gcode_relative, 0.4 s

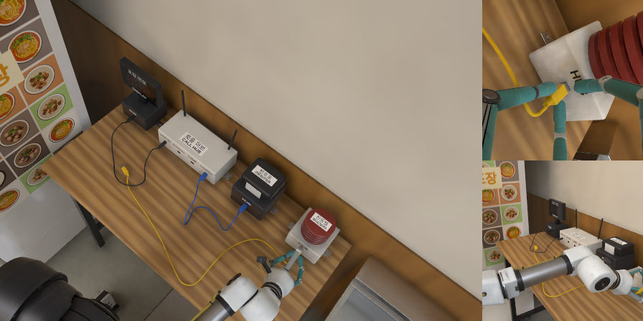R 548 -456 51, 85 -9 -53, 19 -87 46, 21, tips 0 -15 202, 19 11 196, -13 4 201. Base. Camera 20 -405 1335, 48 17 -86, 49 -86 10

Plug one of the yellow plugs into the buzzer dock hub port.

G91 G1 X0.3 Y-0.1 Z0.2 A-0.1 B-0.1 C0.2 S2.9
M100 (middle) 8.0 11.3 -0.9
